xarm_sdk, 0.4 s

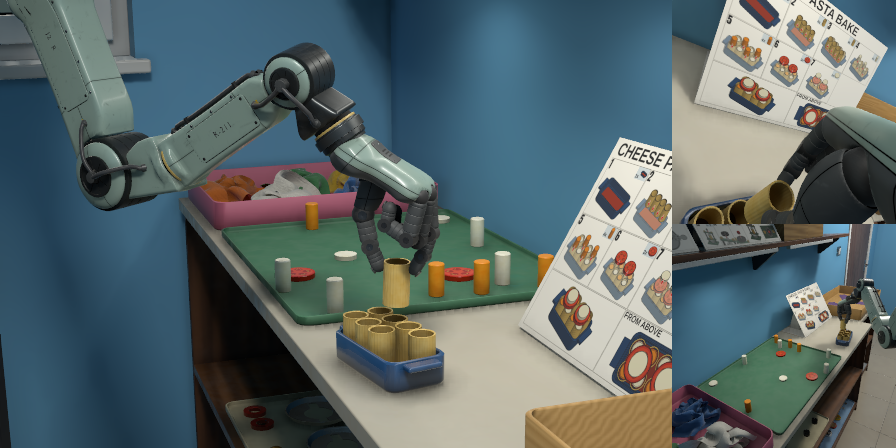R 268 -542 143, -2 3 -100, 54 -84 -3, 15, tips 20 32 148, 20 79 150, 8 54 75, -13 52 67. Base. Camera -686 -1455 501, 66 71 -23, 73 -68 -2
arm.set_servo_cartesian([268.0, -541.5, 143.2, -178.3, 0.0, 32.4])
arm.set_gripper_position(114)
arm.move_thumb(20.1, 32.1, 148.0)
arm.move_index(20.3, 78.8, 150.1)
arm.move_middle(8.2, 54.3, 75.4)
arm.move_ring(-13.3, 52.2, 67.2)
base.move(0.0, 0.0, 0.0)

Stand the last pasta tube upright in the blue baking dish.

arm.set_servo_cartesian([224.6, -579.6, 142.6, -178.5, 0.5, 28.7])
arm.set_gripper_position(7)
arm.move_thumb(21.4, 42.2, 145.6)
arm.move_index(21.5, 69.3, 148.1)
arm.move_middle(8.2, 53.5, 76.1)
arm.move_ring(-13.3, 52.3, 67.2)
